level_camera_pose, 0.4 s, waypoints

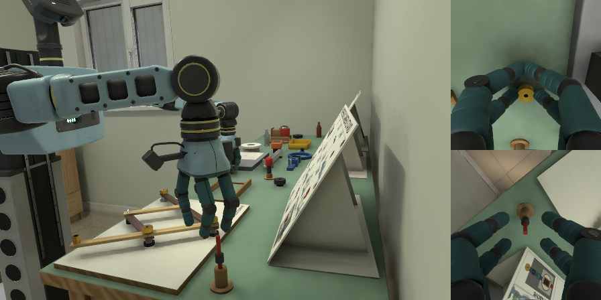R -42 212 486, 0 100 0, -54 0 84, 35, tips 19 -26 131, 19 26 131, -19 26 131, -19 -27 131. L -1 317 1198, 0 100 0, 46 0 89, 0, tips 18 4 131, 19 -7 131, -19 -16 131, -19 17 131. Base. Camera 326, -1 20 98, 100 5 0
R490553371500600500446500584035t500500500i500500500m500500500r500500500 L500579550500600500546500589000t500500500i500500500m500500500r500500500 B500500500

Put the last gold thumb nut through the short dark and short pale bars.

L499572549t500490495i500515492m500516493r500485494
